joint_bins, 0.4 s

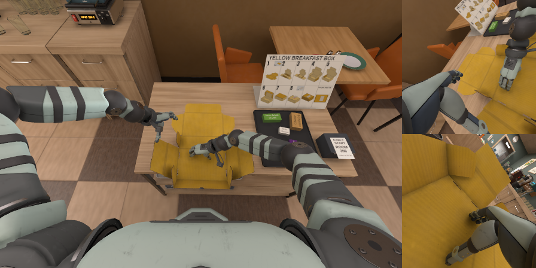R joints 54 20 85 67 29 -2 -134, 445 3 753, 2 3 -100, 16 99 4, 81, tips 13 -11 103, 18 89 104, 5 88 105, -10 90 102. L joints 108 40 46 107 28 5 -49, 478 142 954, -24 -11 -97, -88 44 17, 81, tips 12 31 89, 18 -110 90, 3 -111 91, -10 -111 87. Torso joints 837. Base. Head 0 60. Camera 116 -1 1553, 50 0 -87, 0 -100 0

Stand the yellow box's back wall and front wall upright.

128 128 128 127 128 128 128 255 128 128 128 128 128 128 127 129 128 128 128 128 111 85 141 83 168 113 187 254 128 128 128 128 128 128 128 128 128 128 128 128 128 128 128 128 128 128
